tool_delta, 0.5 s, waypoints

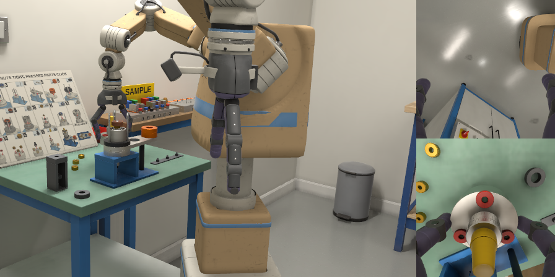R -290 377 1512, 1 100 0, 91 -1 41, 69, tips 0 -45 146, 0 41 146. L 31 187 618, 0 100 0, -13 0 99, 126, tips 0 75 146, 0 -74 147. Base. Camera 473, 1 24 97, 100 -5 0

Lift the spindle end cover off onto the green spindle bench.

R497500566501500500486t500524496i500464491 L500500500 B500500500
